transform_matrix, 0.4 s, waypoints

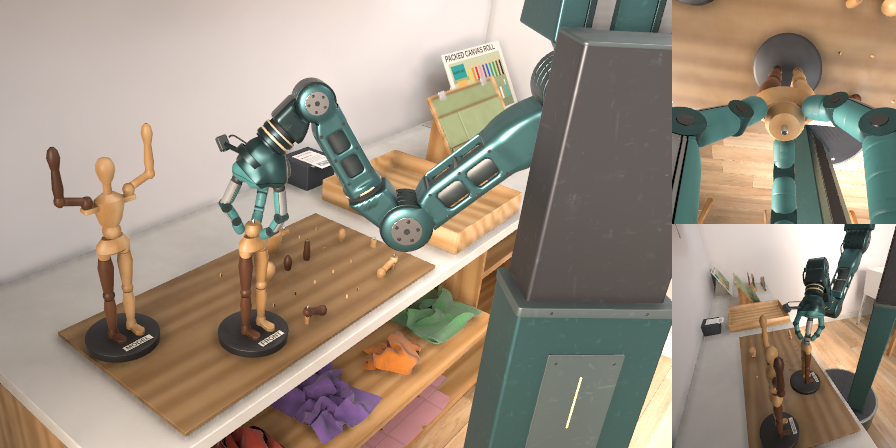R 107 494 247, 6 12 -99, 36 -93 -9, 32, tips 0 -24 152, 22 13 153, -20 12 152. Base. Camera -921 451 785, 88 -9 -46, -7 -100 6
matrix: 0.929 0.364 0.060 0.107 0.355 -0.927 0.124 0.494 0.101 -0.094 -0.990 0.247; gripper: 0.032; thumb: 0.000 -0.024 0.152; index: 0.022 0.013 0.153; middle: -0.020 0.012 0.152
base: 0.000 0.000 0.000

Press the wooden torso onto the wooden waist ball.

matrix: 0.929 0.365 0.060 0.115 0.356 -0.927 0.120 0.495 0.099 -0.091 -0.991 0.277; gripper: 0.043; thumb: 0.000 -0.030 0.152; index: 0.026 0.015 0.153; middle: -0.026 0.015 0.152
base: 0.000 0.000 -0.001
